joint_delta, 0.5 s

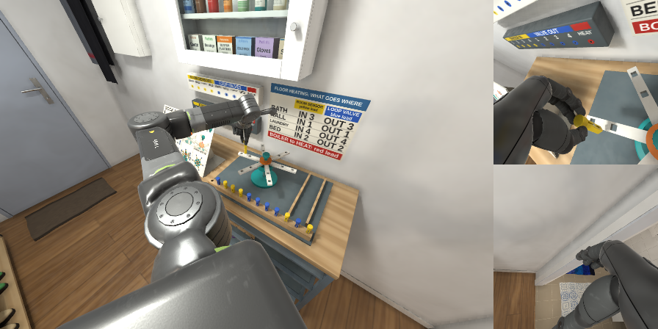R joints 126 23 -75 56 -99 101 -148, 540 -175 609, -1 0 -100, 100 0 -1, 96, tips 15 -12 123, 21 106 124, 4 106 125, -13 107 122, -28 104 102. L joints 97 101 -95 100 53 -85 80, 299 675 221, -1 -1 -100, -18 -98 1, 10, tips 15 -35 124, 24 -61 125, 6 -58 125, -10 -42 57, -22 -41 52. Torso joints 397. Base. Head 65 40. Camera 27 80 637, 32 69 -65, 90 -43 0

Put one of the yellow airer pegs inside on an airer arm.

R501500500500500501500500 L466373503342554662326490t501487496i498507498m500505498r500499499l500499499 B500500500
